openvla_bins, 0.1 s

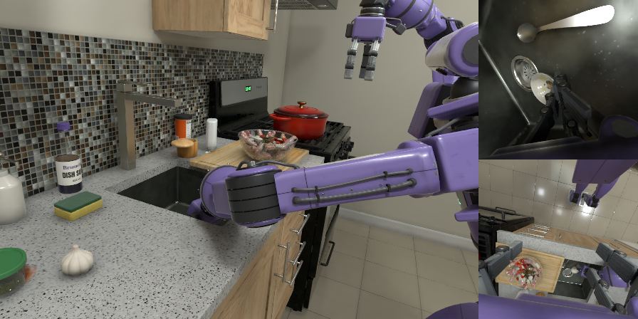R 358 -238 918, -6 95 31, -43 26 -86, 128. L -152 256 995, -42 71 57, 63 68 -38, 0. Camera 1313, 6 -95 -31

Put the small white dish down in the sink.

128 128 128 128 128 128 255 128 128 128 128 128 127 0
